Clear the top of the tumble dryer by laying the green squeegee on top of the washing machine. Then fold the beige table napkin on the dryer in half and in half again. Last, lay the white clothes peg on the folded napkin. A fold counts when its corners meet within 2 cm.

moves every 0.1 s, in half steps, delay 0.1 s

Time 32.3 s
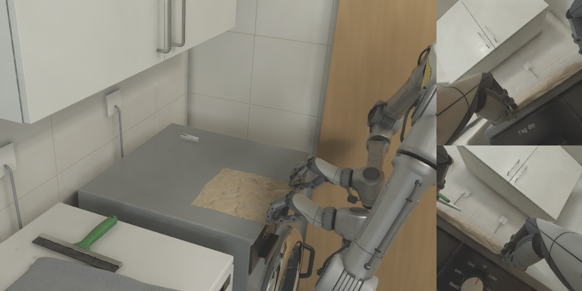C525 R566690593432567530439426527000t517541635i526554636m506555636r489555632e650654649 L545690545432567531561574473000t517460635i525447635m507446637r489445631e566662442

R492488501499500496500t501504499i499497499m500498499 L492488503497500496500t501491497i499505498m499505498r500503500
R483472507496500490500t501509497i498494498m500496498e484484515 L485472506495500491500t502487495i498507497m499506497e479488505
R474458512494500485500t502513496i497493497m500494497e477474522 L474456512494500485500t502487496
R466452515491500479500t502513496e473468524 L466452515491500479500t502487496
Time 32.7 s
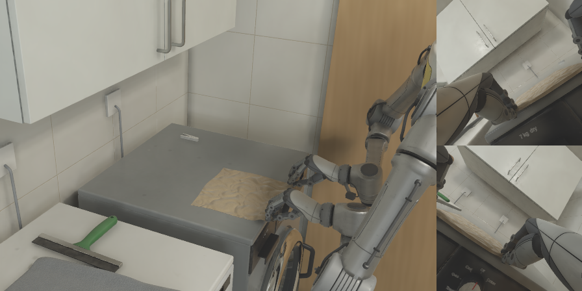C525 R564687594435570529436429529000t517541635i526553635m507554637r489551632e647651651 L543687546435570529564571471000t517460635i525449634m507447636r489449631e563660443

R458452519488500474500t502513496e468464527 L456452517488500474500t502487496
R451452522485500468500t501513496e460458527 L450452520485500468500t502487496
R445452525485500466500t501512496e452454528 L445452523485500466500t502487496
R443452525484500464500t501512496e445448527 L443452525484500464500t502487496
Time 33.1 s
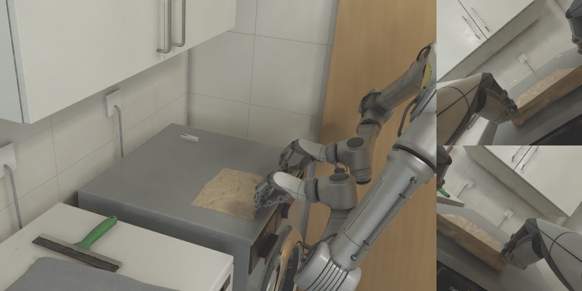C525 R555678599451584522423446535000t517542635i525554636m507554637r489551632e639643657 L533678550451584522577554466000t517460635i525449634m507447636r489449631e554655447

R443456525484500464500t501512496e443444525 L443456525484500464500t502487496
R443462525484500464500t501512496e443440521 L443462525484500464500t502487496
R445474525484500464500t501512496e444440517 L443474525484500464500t502487496
R445484523484500462500t501512496 L445484525484500464500t502487496
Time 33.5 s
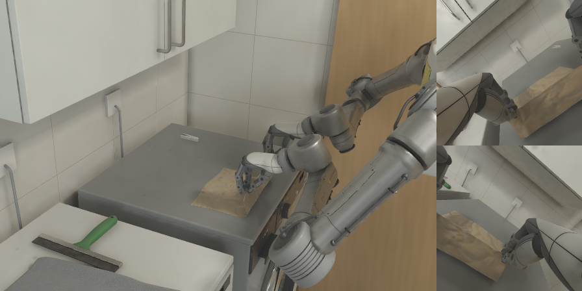C525 R542670604478597510411476540000t517542635i525554636m507554637r489551632e628631661 L521670556478597510589524460000t517460635i525449634m507447636r489449631e542647455

R447496524484500462500t501512496 L447496522484500464500t502487496
R447508522484500464500t501512496 L447508522484500464500t502487496
R449518522484500464500t501512496 L447518522484500464500t502487496
R449526522484500464500t501512496 L449524522484500464500t502487496
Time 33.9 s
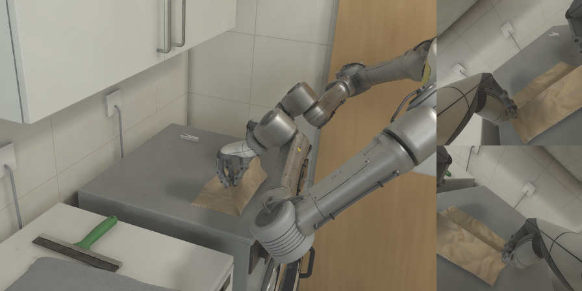C525 R533671608501600500409501541000t517542635i525554636m507554637r489551632e618623661 L512671560501600500591499459000t517460635i525449634m507447636r489449631e534641464

R451530524484500464500t501512496 L448530520484500464500t502487496
R453532522485500466500t501512496e444476478 L451532522485500466500t502487496
R458528519486500472500t501512496e448480476 L458528519487500470500t502487496
R468520513489500479500t501512496 L470520513491500479500t502487496
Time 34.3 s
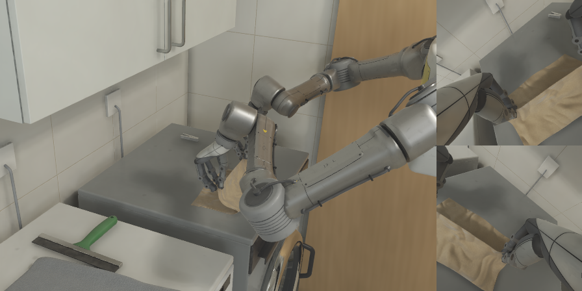C525 R524678612527596489412529539000t517542635i525554636m508554637r489551632e607618657 L502678565526596488587471461000t517460635i525449634m507447636r489449631e530636475

R481510509494500487500t501512496 L481512507494500487500t502487496
R494502503t501512496 Lt502487496
Rt501512496 Lt502487496
Rt501512496 Lt502487496
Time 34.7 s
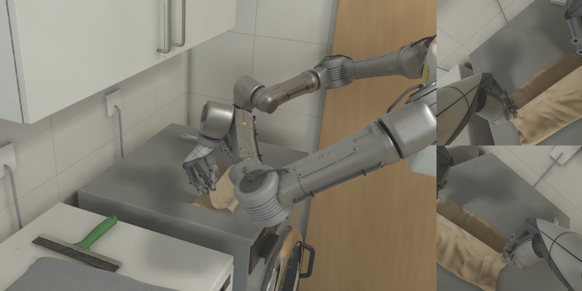C525 R520680614535593485415538537000t517542635i525554636m508554637r489551632e604617655 L499680566535592485584462462000t517460635i525449634m507447636r489449631e529634478

Rt501512496 Lt502487496
Rt501512496 Lt502487496
Rt501512496 L500500498t502487496
R496508501497500496500t501512496 L496508501499498496500t502487496
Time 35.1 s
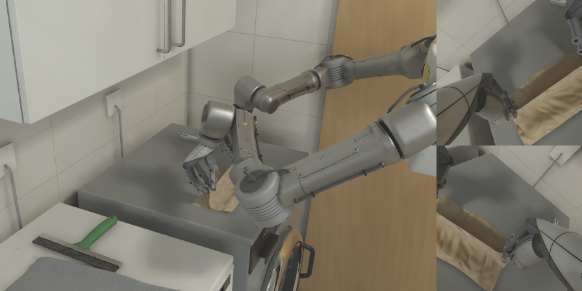C525 R520680614534593485415537538000t517542635i525554636m508554637r489551632e604617655 L499680566534593485585462462000t517460635i525449634m507447636r489449631e529634478

R488518504497500492500t501512496 L490518504497498492500t502487496
R483526507494500489500t501512496 L485526506494500489500t502487496
R483528509494500487500t501512496 L483528509494500487500t502487496
R483528509494500489500t501512496 L485528508494500489500t502487496
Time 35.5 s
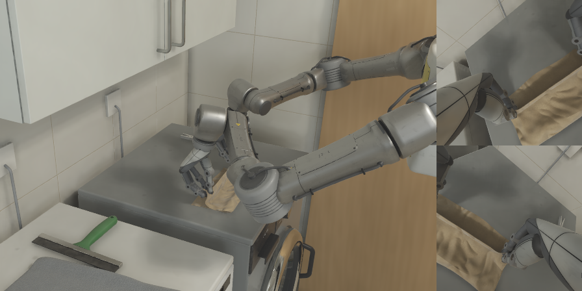C525 R517685615541589481418545536000t517542635i525554636m508554637r489551632e600618652 L496685567542589482582455464000t517460635i525449634m507447636r489449631e529633483

R485524508496498490500t501512496 L487524506496500490500t502487496
R490514504499498494500t501512496 L492514503497500494500t502487496
R498504500500500498500t501512496 Lt502487496
Rt501512496 Lt502487496
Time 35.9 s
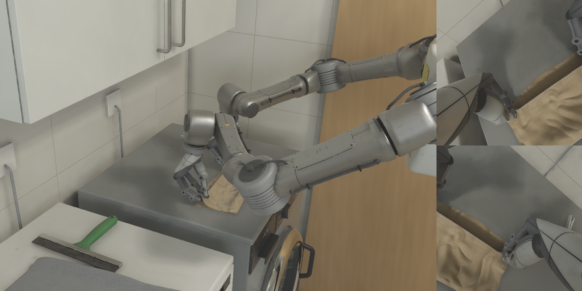C525 R515689616546586480421550534000t517542635i525554636m508554637r489551632e596619648 L494689569546586480579450465000t517460635i525449634m507448636r489449631e529633488

Rt501512496 L504498497t502487496
Rt501512496 Lt502487496
R502498500t501512496 Lt502487496
R502498500503500504500t501510497i499493498m499496498r500502500 L502498498503500504500t501488497i499503499m500503499r500499500
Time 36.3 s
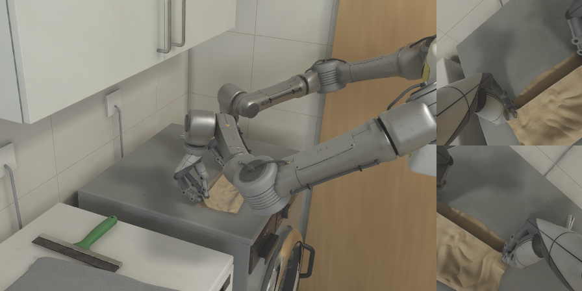C525 R515689616546587480421550535000t517542635i525554636m508554637r489551632e597619648 L494689568546587480579450465000t517460635i525449634m507448636r489449631e529633488

R504494499506500515500t500501499i500503500m499505499r500510501 L504496497506500515500t500497498i501494501m500494499r500490501
R508492497510500525500t498489499i500514500m499514500r500518501 L505492495510500525500t498509499i501481502m500482501r500482501e505512465
R510492496513500530500t497483499i499516499m499516499r500526501 L507490495513500530500t498515499i501477501m500479501r500478501e508516458
R508492497513500530500t497483500i500520500m500517499r500517499 L508490497515500530500t498515500i500480499m500485499r500487499e510518462
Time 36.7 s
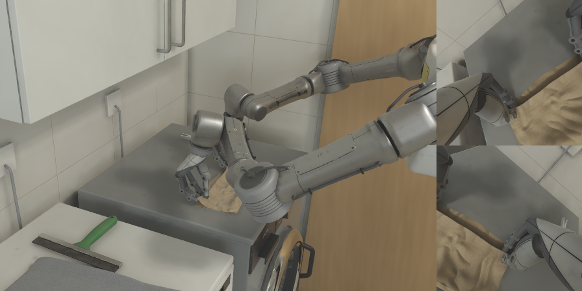C525 R515688616532594486414535537016t516534634i525565635m506567636r489569633e602621652 L494688568532594486586465463018t516467634i525434637m507432637r489432632e530635481

R502488500513500530500t499491500i500512500 L504490497515500530500m500491499r500491499
R497488505513500528500i500506500r500501499 L500488498513500528500
R493490507513500530500 L495492495513500528500
R493498509513500530500e525520506 L495496495513500530500
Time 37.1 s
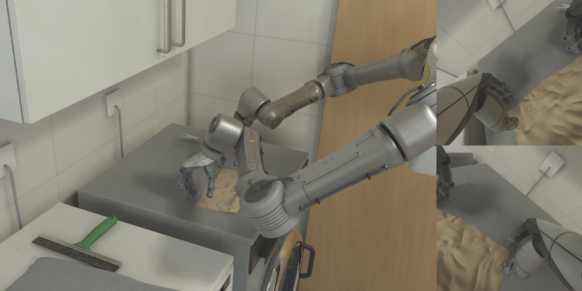C525 R514686618512599495409513540036t514525634i525577635m507577635r489577631e609624655 L493686568512599495591487460036t514475634i525423636m507423635r489423631e532639474

R493506509513500530500 L497506494513500530500
R493512509513500528500 L497512496513498530500
R497516507513500530500 L497516496513500528500
R498514502510500527500 L499514496512500524500
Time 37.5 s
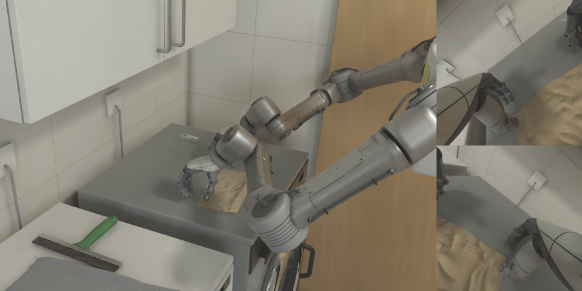C525 R511689620488599505409487539036t514525634i525577635m507577635r489577631e615631655 L491689568488599505591513460036t514476634i525423636m507423636r489423631e537645468

R498508502506500515500 L498508498508500515500
R496496501 L498500500503502506500
R498484500504494499500 L498494500498508500500
R500472498506488499500 L500488500496516499500e478474491
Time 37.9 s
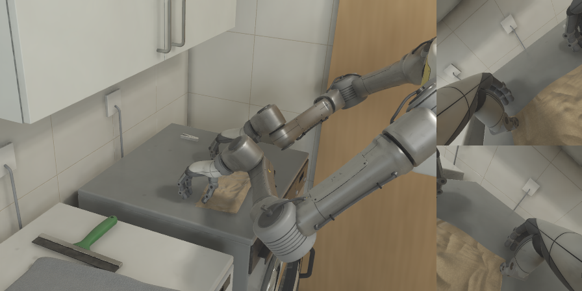C525 R510688620484598507409483538036t514525634i525577635m507577635r489577631e616633655 L490689568484598507589517459036t514476634i525423636m507423636r489423631e539647466

R500458502510484498500 L500482498493526497500e472464486
R497456509512480498500 L500476500491532495500e469458485
R489464522514476498500 L502476498491534495500e469454485
R480478538516476498500 L502476500491536495500
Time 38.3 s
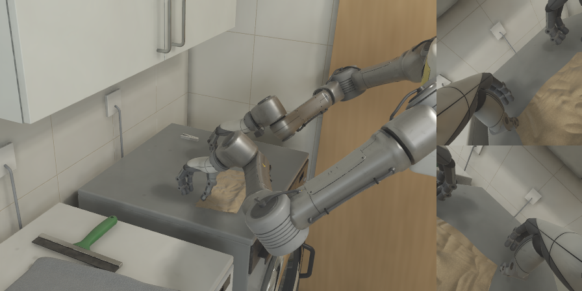C525 R509680623484598513405481523036t514525634i525577635m507577635r489577631e616625659 L490685568488599504579512440036t514476634i525423636m507423636r489423631e533639463

R473490551516474500500 L502478500491536495500
R472498557516474500500e492462515 L502480498491536495500
R472498557514474500500 L506480497491536495500
R471498559516476498500 L507482495491536495500
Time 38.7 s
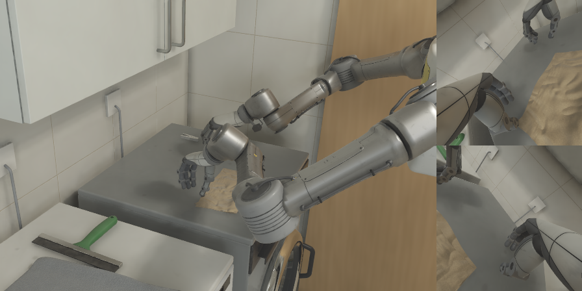C525 R503680634482596522402481503036t514525634i525577635m507577635r489577631e615617662 L491682568491600500561506421036t514476634i525423636m507423636r489423631e527629460

R472498557516476498500 L511484494491536495500
R470496557516474500500 L511488492491536495500
R472500557514474500500 L515490494491536495500
R471500559514474500500 L517492491491536495500
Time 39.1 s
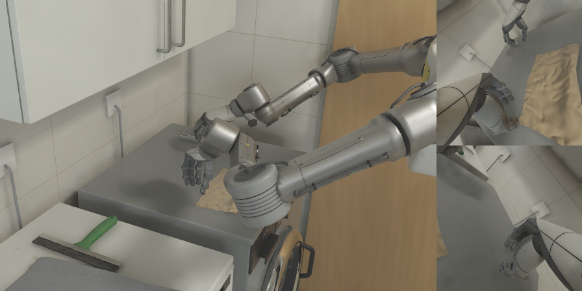C525 R496680647479593529403483483036t514525634i525577635m507577635r489577631e612611664 L493679566493600496539499408036t514476634i525423636m507423636r489423631e523619459

R472500557516474498500 L519494491491534495500
R472498557516476498500 L519494489491534495500
R472498555516476500500 L521496491491536495500e482454513
R472500555514474500500 L521496491491536495500
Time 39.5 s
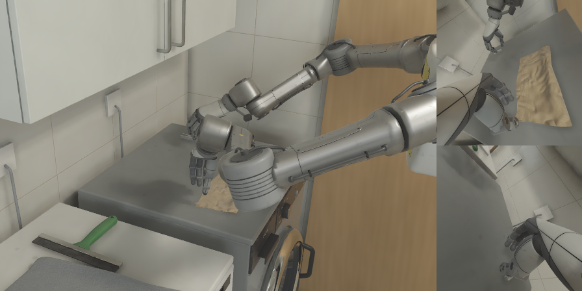C525 R490680659474590535407487464036t514525634i525577635m507577635r489577631e607605663 L497679565494599491514492401036t514476634i525423636m507423636r489423631e519610459

R472500557514474498500 L521496491491536495500
R473498559516476498500 L521496489489536496500
R472498557516476500500 L521496489489536496500
R474500557516476500500 L521496491491534495500
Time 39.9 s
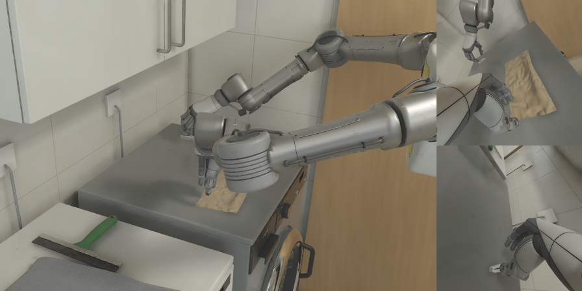C525 R483681672469587539416493447036t514525634i525577635m507577635r489577631e597596657 L500678563494599485488485402036t514476634i525423636m507423636r489423631e517603462

R476496552514478500500e429500432 L521496491491534495500
R480492542512482498500e447532435 L519496491491530495500
R490498528510488498500e470554452 L513496494493522497500
R496498513508492499500 L510496496496514499500
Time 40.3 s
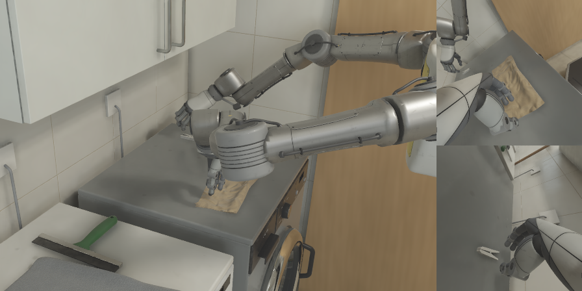C525 R478680682463583542424499435036t514525634i525577635m507577635r489577631e586598646 L504678561493598481466480408036t514476634i525423636m507423636r489423631e516600465

R502500502504496499500
R506496497
hold
hold
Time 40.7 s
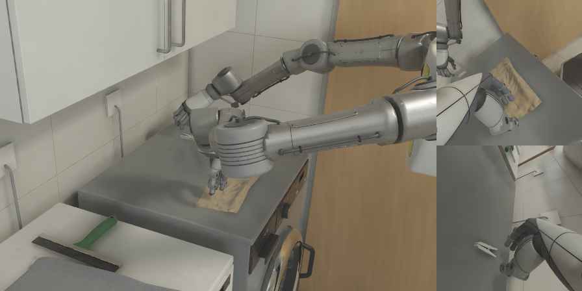C525 R477680682463583542425500434036t514525634i525577635m507577635r489577631e585602644 L504678561493598481465480409036t514476634i525423636m507423636r489423631e516600466

hold
hold
hold
R509496495
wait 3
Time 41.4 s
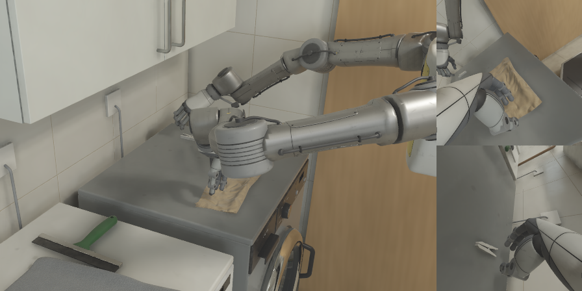C525 R477680682463583542425500434036t514525634i525577635m507577635r489577631e585601645 L504678561493598481465480409036t514476634i525423636m507423636r489423631e516600466

Ri500501500
Rt499494501i499508502m499493496r500496499
Rt497482502i496521502m499480481r499481488
Rt496472500i495528500m500472461r500467466
Rt496473498i494525497m501480454r500472449
Rt498482497i495514497m501492468r501488461
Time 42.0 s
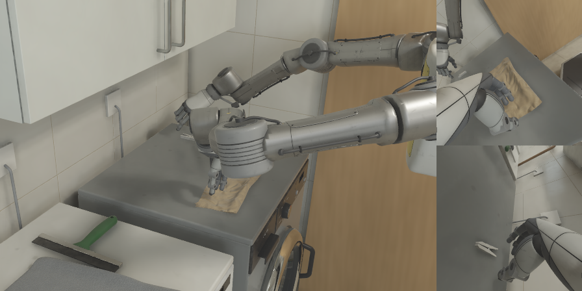C525 R477680682463583542425500434058t511502635i521603637m506550604r488548606e585601645 L504678561493598481465480409036t514476634i525423636m507423636r489423631e516600466

Rm501498488r501499480
Rm500500495r501499493
Rr500500494
Rt500504501i499495501 L502500500
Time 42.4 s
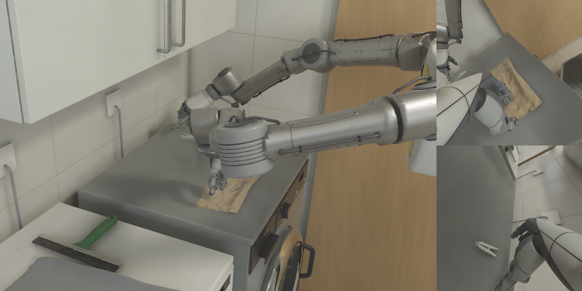C525 R477680682463583542425500434074t509490633i517612634m507547581r489542575e585601645 L504678561493598481465480409036t514476634i525423636m507423636r489423631e516600466

Rt501508501i499491501 L503514495
Rt502510501i500489501 L503530493500498500500
Rt502510500i500490500 L503538491
Rt502510500i500490498 L501534492500498500500
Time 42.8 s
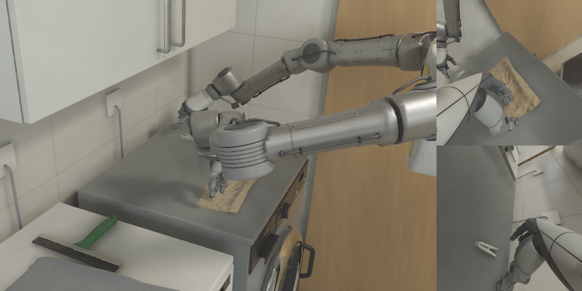C525 R477680682463583542425500434059t510499634i516601636m507547580r489543572e585601645 L504682560493598481466480408036t514476634i525423636m507423636r489423631e516603466

Rt502510496i500490494 L501528494
Rt502510493i500490491 L501522496
Rt502510490i500491490 L502518498
Rt502510492i500491494 L502516498
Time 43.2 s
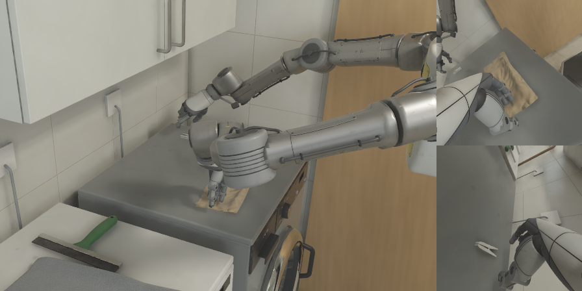C525 R477680682463583542425500434038t513513629i516586628m507547580r489543572e585601645 L504688559493598481466480408036t514476634i525423636m507423636r489423631e517606466

Rt502510495i501491497 L504510499
Rt502508498i501496500
Ri501496500
Rt500502501i500499500 L502502498
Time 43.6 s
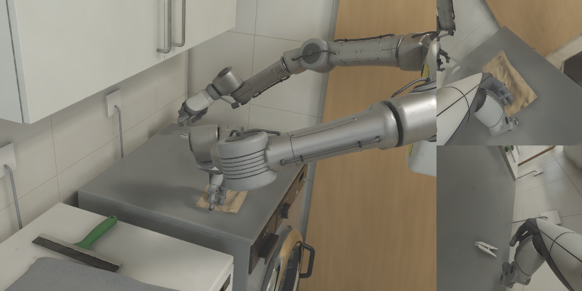C525 R477680682463583542425500434022t515524622i517577624m507547580r489543572e585601645 L504690559493598481466480408036t514476634i525424635m507423635r489423631e517607466

Rt498495503i500496499m500500499r500501499 Li500499500
Rt499494500i500499500m500500501r500501500 Lm499500500
Rt500499498i500499500m500500501 L505502495500496500500i499499500
L515502492500490500500
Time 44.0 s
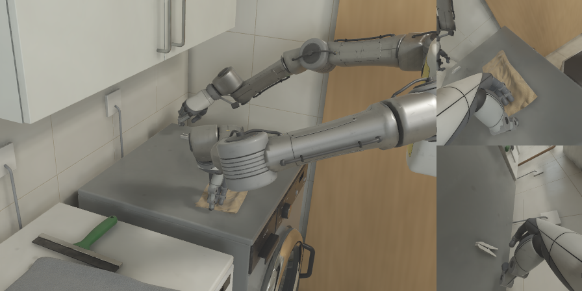C525 R477680682463583542425500434025t515520624i517575623m507547580r489544571e585601645 L504690560493598481466480408036t514476634i525424635m506424635r489423631e517607466

Rt501504499 L526502486498482500500i500498501e503500481
Rt500501500 L541500479498472500500e506504471
Rt500504500i500496499m500500498r500500499 L549500476500466500500e511514464
Rt500502500i500500501m500500499r500499500 L555502477500464500500m501499500
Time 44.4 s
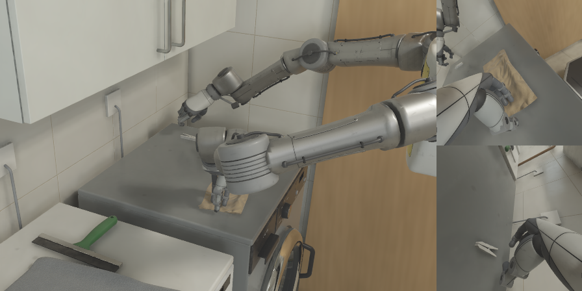C525 R477681682463583542425500434022t515524622i517575623m507547580r489544571e585601645 L510690557496598480481479404036t514476634i524424635m506424635r489423631e519608459

Ri500499500 L556502481500462500500i501498500
Rt500501500i500502500m500500501 L556502485500462500500i501498500
L555502489500462500500
L556502493498462500500
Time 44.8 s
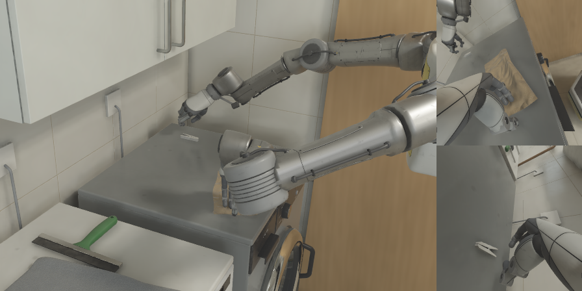C525 R477680682463583542425500434019t516526622i518574623m507547580r489543571e585601644 L521690553501598480506480402036t514476634i525424635m507423635r489423631e523615453

L556502497498462500500i500498501
L555502502500462500500i500497501m500501500
L556502506500462500500
L554502508500462498500
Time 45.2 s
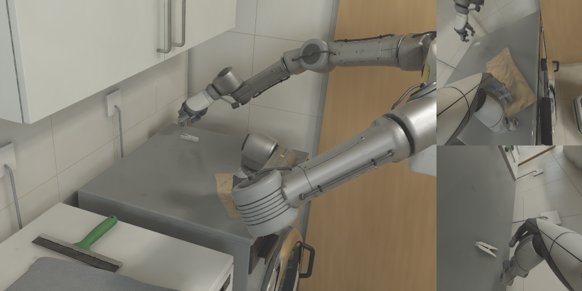C525 R477680682463583542425500434019t516526622i518575623m507547580r489543571e585601644 L531690554507598481532480407036t514476634i525424636m507423635r489423631e527625452

L552502512498462498500e516546528
L549502517498462500500i501497500e516546536
L547502519498462500500e519548542
L548502521500462500500e524548547
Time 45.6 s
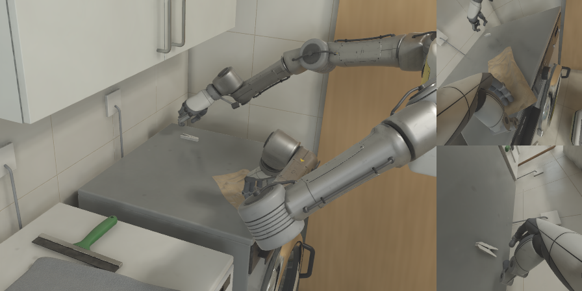C525 R477680682463583542425500434019t516526622i518575623m507547580r489543571e585601645 L541690557512598484556480419036t514476634i525423635m507424635r489423631e531635458

L544502525500462500500
L543502528500462502500
L539502528503464506500
L534504525506468513500
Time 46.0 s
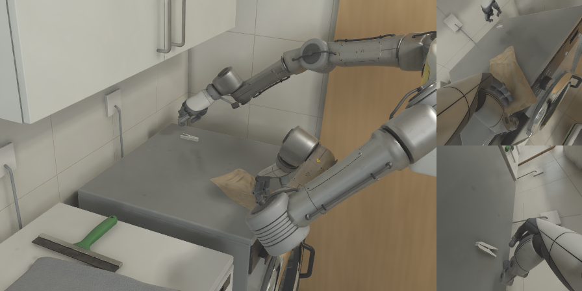C525 R477680682463583542425500434019t516526622i518575623m507547580r489543571e585601644 L550690562515598488575481437036t514476634i525423635m507424635r489423631e537645468

L532506523509470517500i500499501
L530506524511472519500m500499500
L525506520511476517500
L519506515508482513500e521520531
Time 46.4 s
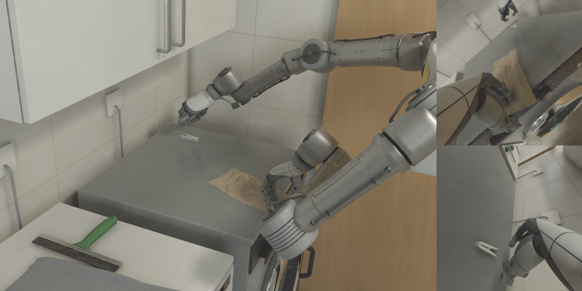C525 R477680682463583542425500434019t516526622i518575623m507547580r489543571e585601644 L555690568505600498588494453036t514476634i525423636m507423635r489423631e545653476

L514502510506488511500
L509500503504496512500
L506500499507498517500
L505500495510500525500i500501499
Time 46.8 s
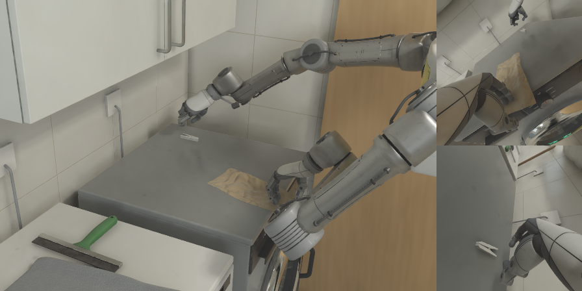C525 R477681682463583542425500434019t516526622i518575623m507547580r489543571e585601644 L557691570496600502591504459037t514476634i525422636m507423635r489423631e547655478

L507502495515500532500
L507506495516500536500e506504497
L508512497516500536500e506504501
L506512497516500536500e512510500
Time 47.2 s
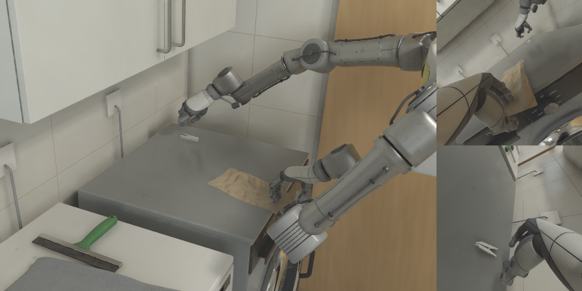C525 R477680682463583542425500434019t516526622i518575623m507547580r489543571e585601644 L557692569474596512588529461036t514476634i525423635m507423635r489423631e549657478

L506512497518500536500e529524489
L504510497518500536500e545536479
L500512498516500536500e551536476
L496512499516500536500e544530481
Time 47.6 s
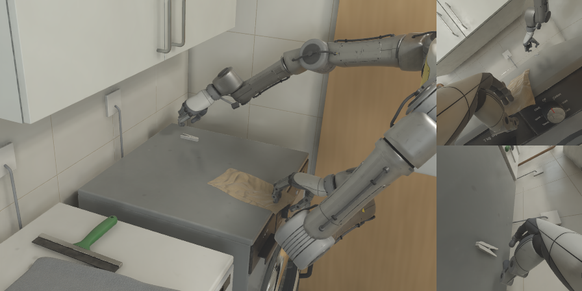C525 R477680682463583542425500434019t516526622i518575623m507547580r489543571e585601644 L557694570451584522577554466036t514476634i525423635m507423635r489423631e557663475

L492512501513500532500e531520489
L488510504512500526500
L488506504509500519500
L494502501505500509500
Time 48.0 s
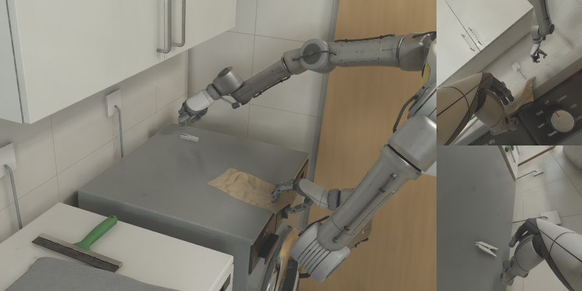C525 R477680682463583542425500434019t516526622i518575623m507547580r489543571e585602644 L554695571434569529563572472036t514476634i525423635m507423635r489423631e561666474

hold
hold
hold
hold
hold
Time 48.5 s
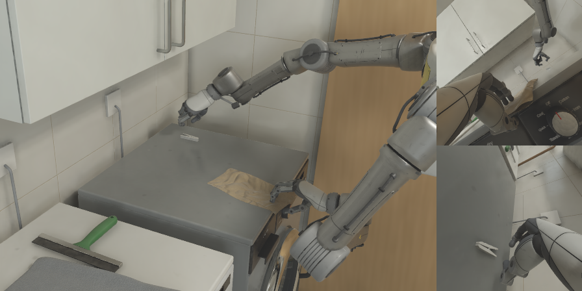C525 R477680682463583542425500434019t516526622i518575623m507547580r489543571e585601644 L554695571432567530562574473036t514476634i525423635m507423635r489423631e561666474

L499498496
hold
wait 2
L502496498t500497500i500502500m500503500r500504500
L504494497t501495500i500504500m500505500r500505500e509506493
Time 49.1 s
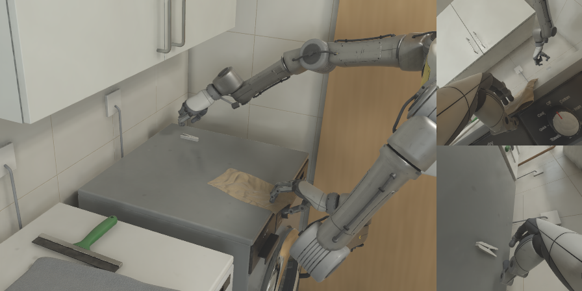C525 R477680682463583542425500434019t516526622i518575623m507547580r489543571e585601644 L554695571432567530562574473035t514475634i525424635m507423635r489424631e561666474

L506492497i500504500m500505500r500505500e516510487
L506492497t501496500i500504500m500505500r500505500e516508487
L505490495500500502500t501496500i500504500m500505500r500505500e507504493
L505490495i500504500m500505500r500505500
